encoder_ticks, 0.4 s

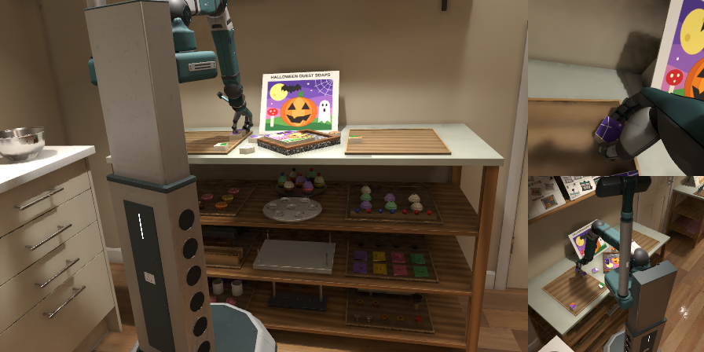R joints -19 73 91 -20 38, 611 227 31, -3 38 -92, 98 -18 -11, 41, tips 15 17 125, 21 73 125, 4 73 125. Torso joints 876. Base. Camera -831 -954 402, 77 56 -31, 57 -82 -6
1829,2882,3078,1817,2485,41,15,17,125,21,73,125,4,73,125,876,0,0,2048

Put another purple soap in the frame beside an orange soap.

1829,2878,3081,1818,2485,24,16,27,123,21,69,124,4,69,124,876,0,0,2048
